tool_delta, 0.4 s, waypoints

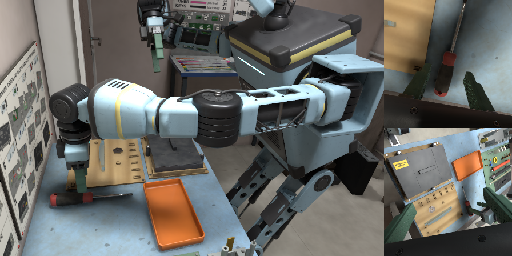R -83 257 874, 21 80 -56, 14 -59 -79, 110. L -232 477 557, 0 100 0, 28 0 -96, 54. Base. Camera 1399, 4 48 88, 100 -9 0

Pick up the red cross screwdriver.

R493497503509494490500 L500500500 B500500500
